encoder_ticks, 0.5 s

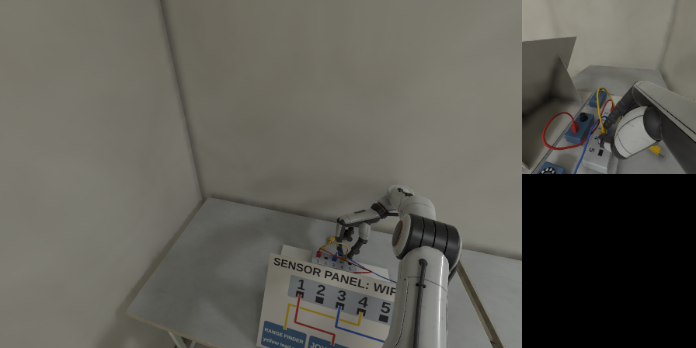R joints 15 64 55 -97 -131 131, 590 -17 90, -59 13 -80, 6 99 12, 3, tips 22 48 176, 23 81 178, 10 64 90, -14 61 80, -31 59 73. Torso joints 532. Base. Camera 28 177 815, 79 19 -58, 24 -97 0
2217,2777,2679,947,562,3542,3,22,48,176,23,81,178,10,64,90,-14,61,80,-31,59,73,532,0,0,2048

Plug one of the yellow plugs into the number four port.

2218,2792,2667,958,554,3546,0,23,54,174,24,74,176,9,64,90,-15,61,80,-31,59,73,532,0,0,2048
